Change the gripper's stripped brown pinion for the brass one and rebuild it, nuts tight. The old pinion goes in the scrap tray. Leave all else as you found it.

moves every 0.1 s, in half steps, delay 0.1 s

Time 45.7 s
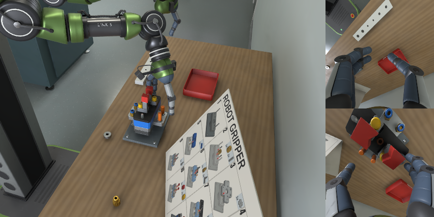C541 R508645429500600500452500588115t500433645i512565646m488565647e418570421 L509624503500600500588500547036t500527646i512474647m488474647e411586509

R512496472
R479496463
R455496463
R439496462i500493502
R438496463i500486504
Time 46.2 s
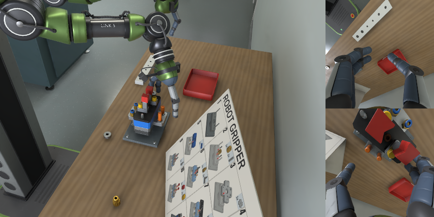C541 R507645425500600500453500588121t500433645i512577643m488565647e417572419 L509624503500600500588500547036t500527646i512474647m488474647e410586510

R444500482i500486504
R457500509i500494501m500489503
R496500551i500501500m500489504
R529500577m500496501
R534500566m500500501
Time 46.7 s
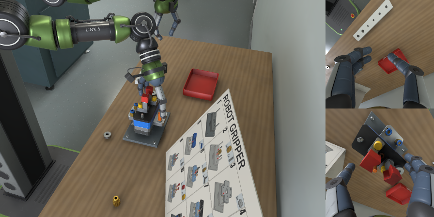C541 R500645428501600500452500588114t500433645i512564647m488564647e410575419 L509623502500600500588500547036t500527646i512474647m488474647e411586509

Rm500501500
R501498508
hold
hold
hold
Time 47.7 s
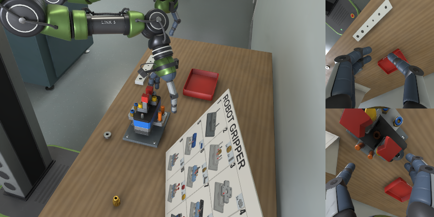C541 R508645430500600500452500588115t500433645i512565647m488565647e417570422 L509624503500600500588500547036t500527646i512474647m488474647e411586509

R483498461
R459498464
R442498461i500493502
R438496463i500487503
R444500482i500486504
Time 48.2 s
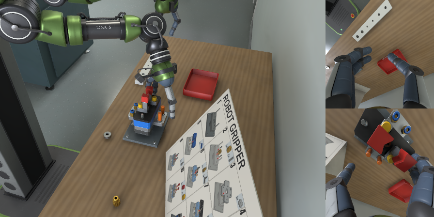C541 R503645423501600500453500588122t500433645i512569646m488575644e411575417 L509624503500600500588500547036t500527646i512474647m488474647e410586510

R459500506i500493502m500490503
R503502537i500500501m500489503
R546502552i500503500m500496501
R568498543i500503499m500499500
R562498519m500501499
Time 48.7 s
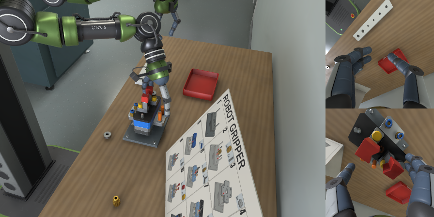C541 R505645429500600500452500588115t500433645i512565647m488564647e415572420 L509623502500600500588500547036t500527646i512474647m488474647e411586509

R537498489
R509498470m500501500
R478498462
R455496463
R438498459i500493502
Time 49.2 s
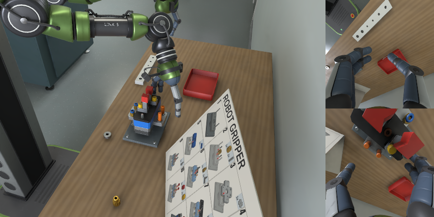C541 R509645426501600501453500588120t500433645i512575644m488566647e419570420 L509624503500600500588500547036t500527646i512474647m488474647e410586510

R437496461i500486504
R445500481i500486504
R459498506i500494502m500488503
R503498537i500501500m500488503
R545498554m500495501
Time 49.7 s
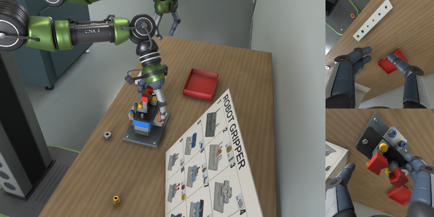C541 R498645423501600500452500588114t500433645i512563647m488565646e407577417 L509623502500600500588500547036t500527646i512474647m488474647e411586509

R568498546m500500501
R563498522m500501500
R539498493
R512496472
R480496462
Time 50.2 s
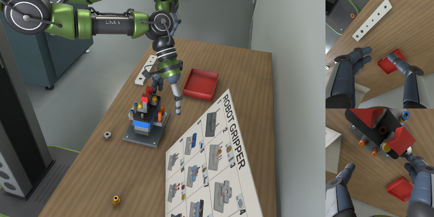C541 R511645428500600500452500588116t500433645i512566646m488565647e420569421 L509624503500600500588500547036t500527646i512474647m488474647e411586510

R456496462
R440498460i500494502
R436498462i500487504
R444502482i500486504
R459500506i500493502m500489503
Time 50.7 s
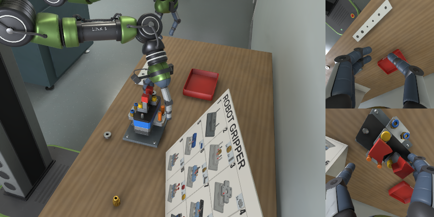C541 R501645422501600500453500588121t500433645i512567646m488575644e411575417 L509624503500600500588500547036t500527646i512474647m488474647e410586510

R506500536i500499500m500490503
R548500553i500503499m500496501
R569498544m500500501
R563498522m500501500
R537496492i500501500
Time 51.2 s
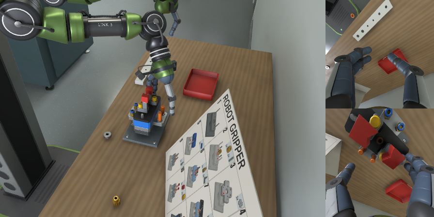C541 R508645429500600500452500588115t500433645i512565646m488565647e419570421 L509624503500600500588500547036t500527646i512474647m488474647e411586509

R511496471
R479498461
R457498460
R441500458i500493502
R439500462i500486504
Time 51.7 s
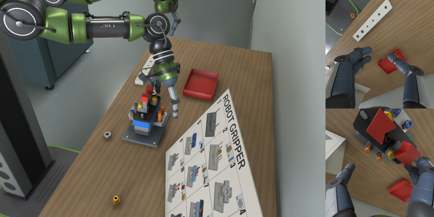C541 R505645424501600501452500588122t500433645i512575644m488570646e414573418 L509624503500600500588500547036t500527646i512474647m488474647e410586510

R445500481i500486504
R461498507i500495502m500487504
R505498538i500500501m500488503
R541498553i500503499m500495501
R547496545i500502499m500500501
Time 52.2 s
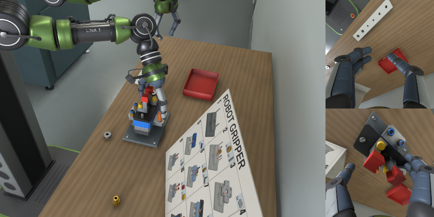C541 R500645425500600501452500588114t500433645i512564647m488565647e407577417 L509623502500600500588500547036t500527646i512474647m488474647e411586509

Rm500501500
Rm500502500
hold
hold
hold
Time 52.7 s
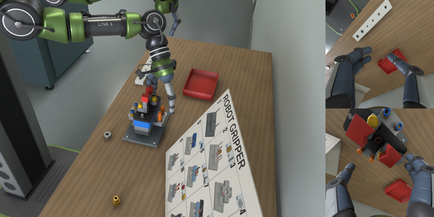C541 R505645429500600500452500588115t500433645i512565647m488566647e414572420 L509623503500600500588500547036t500527646i512474647m488474647e411586510

hold
R498500503500492500500t500505500i500495500m500496500
R493500507500484500500t500509500i500491500m500492500
R488498511500472500500t500512500i500488500m500489500
R484494513500464500500t500512500i500488500m500489500
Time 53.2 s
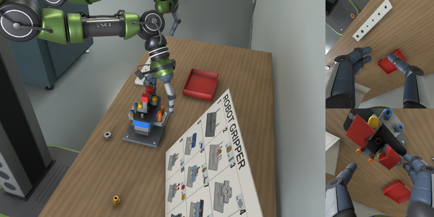C541 R505645430500600500446500584104t500439645i512560647m488560647e414573420 L509624503500600500588500547036t500527646i512474647m488474647e411586509

R480494515500458500500t500512500i500488500m500489500
R480494515500458500500t500512500i500488500m500489500
R478496517502462501500t500512500i500488500m500489500
R481496516503468502500t500512500i500488500m500489500
R482498515505476503500t500512500i500488500m500489500
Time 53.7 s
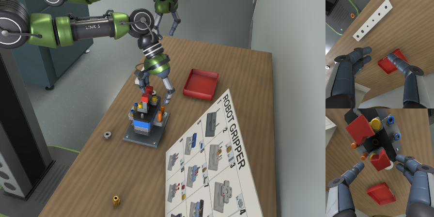C541 R500644434499600500424499564069t500457645i512542647m488544647e406577419 L509623503500600500588500547036t500527646i512474647m488474647e411586509

R485500511505482503500t500512500i500488500m500488500
R488500506503490502500t500512500i500488500m500488500
Rt500505500i500495500m500489500
Rt500505500i500495500m500494500
R498498499t500505500i500495500m500494500
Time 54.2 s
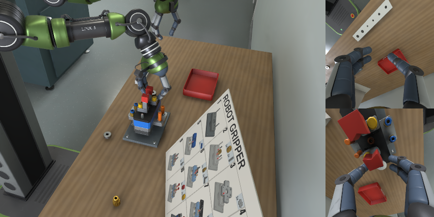C541 R498644436497600503417496556039t500472646i512528647m488527647e403579418 L509624503500600500588500547036t500527646i512474647m488474647e411586509

Rm500494500
Rt500505500i500495500m500494500
Rt500505500i500495500m500494500
Rt500505500i500495500m500494500
Rt500505500i500495500m500494500
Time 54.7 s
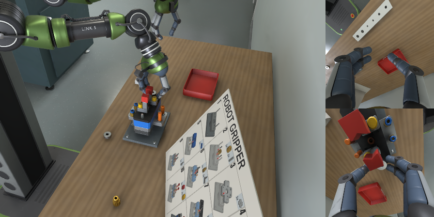C541 R498644436497600503417496556025t500479646i512521647m488521647e403579418 L509624503500600500588500547036t500527646i512474647m488474647e411586509

Rt500505500i500495500m500499499
Rt500505500i500495500
Rt500501500i500499500m500496499
Rt500504498i500497498m500492498
Rt500505497i500495498m500491498
hold
Rt500505498
hold
R498496499
R498486499
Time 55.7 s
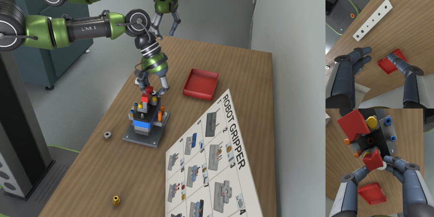C541 R498644436497600503417496556018t500483645i512517646m488519647e403579418 L509624503500600500588500547036t500527646i512474647m488474647e411586510

R496472499
R488460504
R474454513t500506498m500491497
R442474530t500503499i500498499m500496499
R417492549t500503499i500498499m500497499
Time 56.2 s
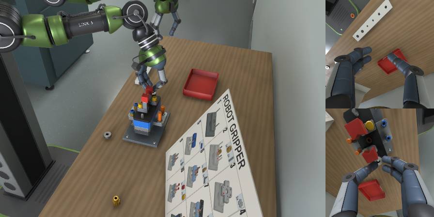C541 R496638437497600503417496556007t500488643i512513645m488512645e401579418 L509624503500600500588500547036t500527646i512474647m488474647e411586509

R511504491500500500500t500500502i500498501m500499502
Rm500499502
R550498467t500500503m500499502
Rt500503501i500497501m500496501
Rt500504500i500496500m500495500
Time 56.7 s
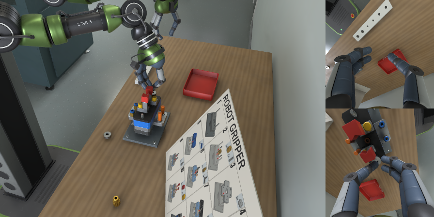C541 R496638437497600503417496556004t500489646i512511646m488509647e401580418 L509624503500600500588500547036t500527646i512474647m488474647e411586509

Rt500506500i500495500m500495500
Rt500504500i500495500
Rt500501499i500499499m500498499
Rt500505498i500496499m500495498
Rt500508497i500494498m500493497
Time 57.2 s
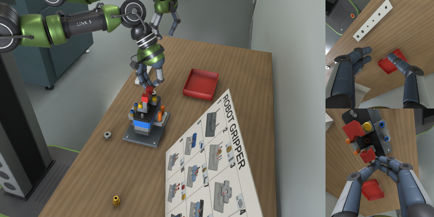C541 R496638437497600503417496556000t500494645i512506646m488505647e401580418 L509623503500600500588500547036t500527646i512474647m488474647e411586509

R501500498t500508497i500494498m500493497
R503498495t500502498i500499499m500499498
R507498493t500497500i500502500m500503500
R509498491t500485501i500513501m500514501
R511500491t500493501i500506501m500506501
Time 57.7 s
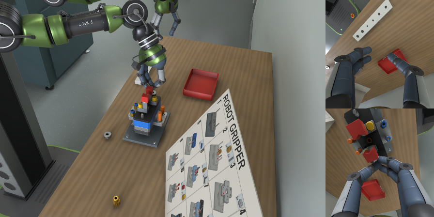C541 R497638436497600503417496556000t500492645i512507646m488507646e402579418 L509623503500600500588500547036t500527646i512474647m488474647e411586509

R512500489t500487501i500512501m500512501
R512502489t500496500i500504500m500504500
R511500491t500489500i500511500m500511500
R509504491500502500500t500497500i500503500m500504500
R505518493500508500500t500490500i500511500m500511500
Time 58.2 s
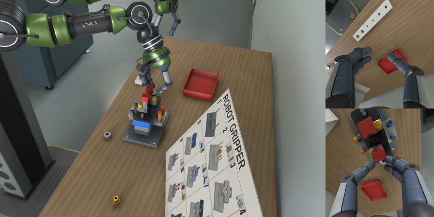C541 R500638435497600503417496556022t500480646i512519647m488519647e404578418 L509624503500600500588500547036t500527646i512474647m488474647e411586509

R502532494500516500500t500497500i500504500m500504500
R503532492500526497500t500489500i500511500m500511500
R505524489498534496500t500497500i500503500m500503500
R509526487497540498500t500490500i500512500m500512500
R513526485495542497500t500496500i500507501m500508501
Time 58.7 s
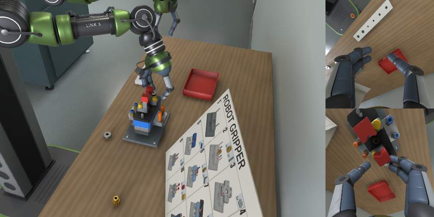C541 R502641432498600503430497571043t500470646i512530645m488529645e409576419 L508623503500600500588500547036t500527646i512474647m488474647e411586509

R516526484495540497500t500488500i500515501m500516501
R515526486495536497500t500495500i500508502m500511502
R512524489495530497500t500488499i500513501m500520501
R512524494493522495500t500484500i500518501m500529500
R523520495t500477500i500525499m500523499
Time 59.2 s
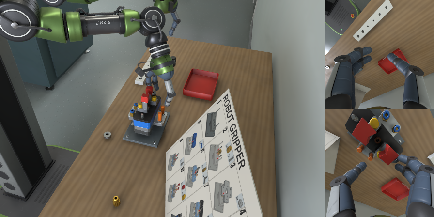C541 R505642430499600504448496586073t500458645i512550644m488546647e414573420 L509623502500600500588500547036t500527646i512474647m488474647e411586509

R532518493t500478500i500525500m500516500
R524516483495504497500i500525498m500506501
R508498471i500504501
R477496467i500492502
R455496466i500487503m500499500
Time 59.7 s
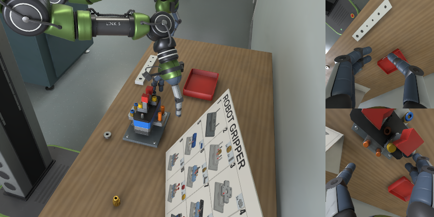C541 R510645426500600501452499588121t500434646i512577644m488566647e420569420 L509624503500600500588500547036t500527646i512474647m488474647e411586510

R442498464i500488503
R439500465i500484504
R444502482i500485503
R463500508i500495501m500488503
R510498541i500501500m500489503
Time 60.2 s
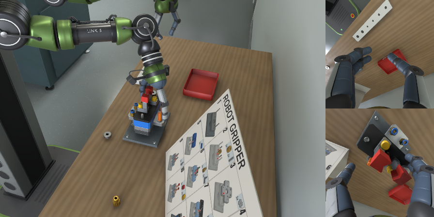C541 R498645422501600501453500588114t500433646i512562647m488567646e406578416 L509623503500600500588500547036t500527646i512474647m488474647e411586510

R551498556i500504500m500497501
R571496545
R562498519m500502500
R535498488
R507498469
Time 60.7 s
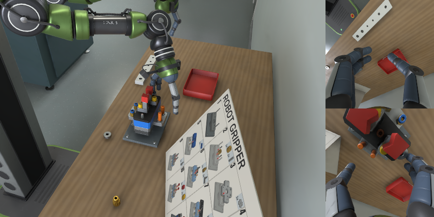C541 R510645429500600500452500588115t500433646i512566647m488565647e420569421 L509624503500600500588500547036t500527646i512474647m488474647e411586509

R474498460
R453498462i500499500
R440500460i500492502
R441502466i500487504
R447504485i500487503m500495501
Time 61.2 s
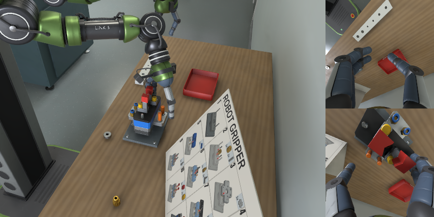C541 R504644423501600501453499588122t500433646i512570645m488574644e413574418 L509623503500600500588500547036t500527646i512474647m488474647e410586510

R465502515i500496501m500488503
R504500554i500501500m500489503
R530500575m500496501
R532498562m500501500
hold
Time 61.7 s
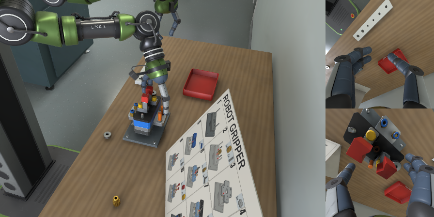C541 R503645432500600501452500588114t500433646i512565647m488563647e413573421 L509624502500600500588500547036t500527646i512474647m488474647e411586509

hold
R497498498
hold
hold
R529498486
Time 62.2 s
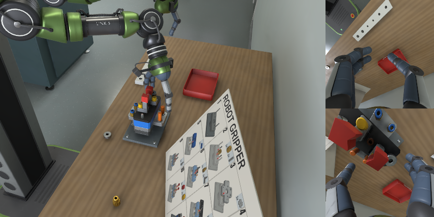C541 R503645433500600501452500588115t500433646i512565647m488565647e413573422 L509623503500600500588500547036t500527646i512474647m488474647e411586510

R553498474
R548496463
R518498461
R483498461
R457496464
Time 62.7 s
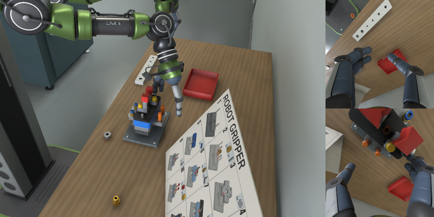C541 R511645426501600501453499588118t500433646i512571645m488565647e419569420 L509624503500600500588500547036t500527646i512474647m488474647e411586510

R437498461i500494501
R434496461i500486504
R445500481i500485504
R463500508i500494502m500488504
R508502537i500500501m500488503
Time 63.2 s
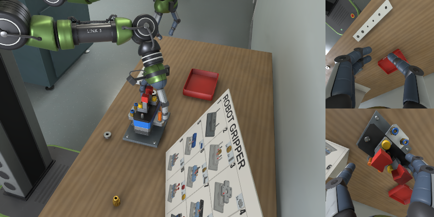C541 R499645422501600501452500588115t500433646i512563647m488568646e407577416 L509623502500600500588500547036t500527646i512474647m488474647e411586509

R545500554500498500500t500504500i500498499m500492501
R545496547500492500500t500502500i500501499m500499500
R518496530500482500500t500504501i500498500m500498501
R491496516500472500500t500508501i500494501m500494501
R482494512500464500500t500507501i500494501m500494501
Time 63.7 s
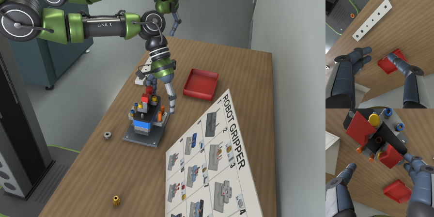C541 R505645431500600501444500583107t500438646i512561647m488562647e413574420 L509624503500600500588500547036t500527646i512474647m488474647e411586509

R479496512500460500500t500501499i500498499m500499499
R481496513500458500500t500506499i500493499m500494499
R480498515502462501500t500509499i500490499m500491499
R481496516503468502500t500511500i500489500m500489500
R481498513505476503500t500511500i500488500m500488500
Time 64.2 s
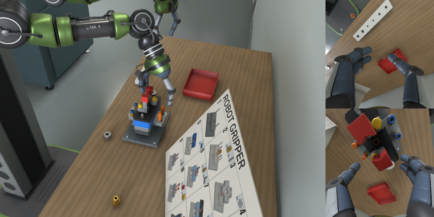C541 R501644434499600501422499563084t500449646i512549646m488551647e405578419 L509624503500600500588500547036t500527646i512474647m488474647e411586509

R484498513505482503500t500512500i500488500m500488500
Rt500511500i500488500m500488500
Rt500512500i500488500m500488500
Rt500512500i500488500m500488500
Rt500505500i500495500m500495500
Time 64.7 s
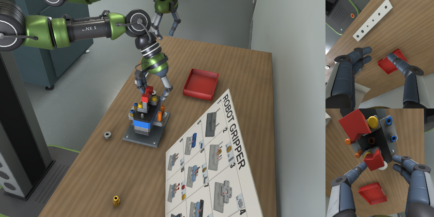C541 R499644436497600503418496556054t500464646i512535647m488536647e404579418 L509623503500600500588500547036t500527646i512474647m488474647e411586510

Rt500505500i500495500m500495500
Rt500506500i500495500m500495500
hold
Rt500506500i500495500m500495500
Rt500506500i500495500m500495500
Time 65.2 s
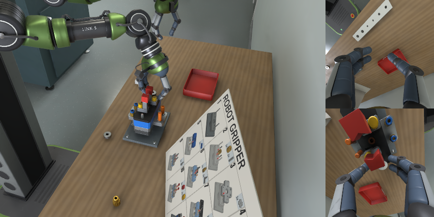C541 R499644436497600503418496557035t500474646i512526647m488527647e404578418 L509624503500600500588500547036t500527646i512474647m488474647e411586509

Rt500506500i500495500m500495500
Rt500506500i500495500m500495500
Rt500506500i500495500m500495500
Rt500506500i500495500m500495500
Rt500506500i500499500m500499500
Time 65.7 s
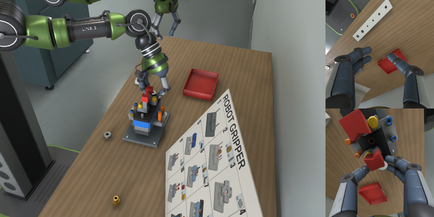C541 R499644436497600503418496557021t500483646i512520647m488521647e404578418 L509624503500600500588500547036t500527646i512474647m488474647e411586509

Rt500506500
Rt500502499i500497499m500497499
Rt500504497i500494498m500494498
Rt500507496i500491497m500491497
Rt500508496i500491497m500491497
Rt500508497
Rm500492498
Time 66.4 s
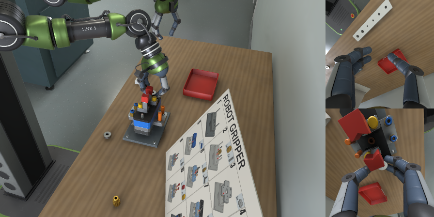C541 R499644436497600503418496557017t500486645i512519646m488520647e404579418 L509624503500600500588500547036t500527646i512474647m488474647e411586509

hold
hold
R497496498
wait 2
R496484499
R494470501
R487456505
R472452515
R441472532t500503499i500497500
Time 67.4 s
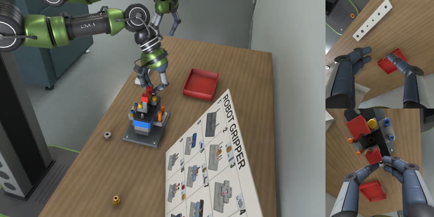C541 R497638437498600503418496557004t500492642i512512644m488513645e401579418 L509624503500600500588500547036t500527646i512474647m488474647e411586510

R415490548t500502500i500498500m500498500
R511504491500500500500t500498503i500500502m500499502
Rt500498503i500500502
Rt500499503i500499502m500498502
Rt500503501i500497501m500496501
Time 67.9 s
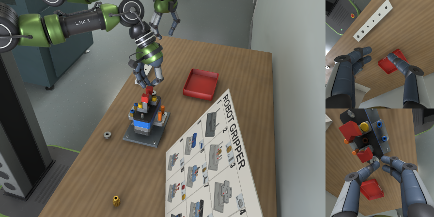C541 R496638437497600503418496557003t500491645i512511646m488512647e401580418 L509624503500600500588500547036t500527646i512474647m488474647e411586509

Ri500495500m500495500
R496496499t500492500i500504500m500503500
R498500496500504500500
R503502495500508500500t500494500i500504500m500504500
R507506493500512500500t500490500i500509500m500509500
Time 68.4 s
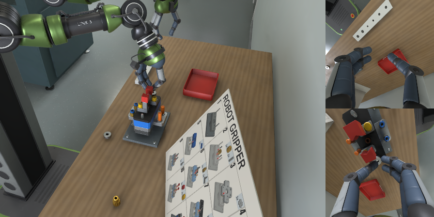C541 R496638437497600503419496558010t500486646i512513647m488513647e402579418 L509623503500600500588500547036t500527646i512474647m488474647e411586510

R509506494500512500500t500495500i500505500m500505500
R507506493500510500500t500489500i500511500m500511500
R503504495500508500500t500497500i500504500m500504500
Rt500493500i500507500m500507500
hold
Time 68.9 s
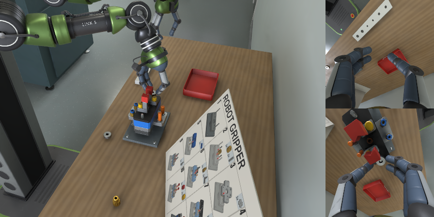C541 R498639436497600503423496564028t500477646i512522647m488522647e404578418 L509624503500600500588500547036t500527646i512474647m488474647e411586509

R498498499
R500498497
hold
hold
hold
